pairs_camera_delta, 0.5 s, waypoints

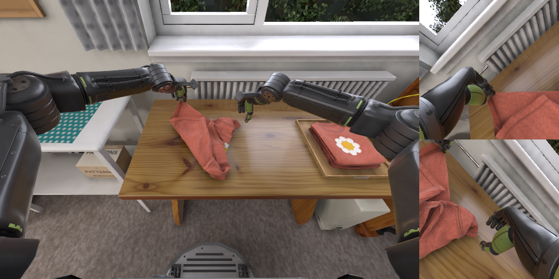R 145 -104 679, -2 63 78, -27 -75 60, 42, tips 15 18 125, 21 75 125, 4 75 125, -13 76 122, -27 77 110. L -114 -173 699, 3 49 87, -17 86 -48, 0, tips 12 -50 122, 21 -46 124, 4 -53 126, -13 -47 121, -28 -49 109. Base. Head 0 49. Camera 511, 0 -66 -75

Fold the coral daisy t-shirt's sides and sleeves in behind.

R: position x=-15 y=+22 z=+23 rotation rx=+2.5 ry=-10.1 rz=-10.7 grip=-1 thumb thumb_x=+0 thumb_y=+0 thumb_z=+0 index index_x=+0 index_y=-1 index_z=+0 middle middle_x=+0 middle_y=+0 middle_z=+0 ring ring_x=+0 ring_y=+0 ring_z=+0 little little_x=+0 little_y=+0 little_z=+0 | L: position x=+0 y=+0 z=+0 thumb thumb_x=+9 thumb_y=-33 thumb_z=-22 index index_x=-2 index_y=+18 index_z=-11 middle middle_x=+1 middle_y=+15 middle_z=-8 ring ring_x=+0 ring_y=+0 ring_z=+0 little little_x=+0 little_y=+0 little_z=+0 | base forward=+0 left=+0 turn_left=+0.0
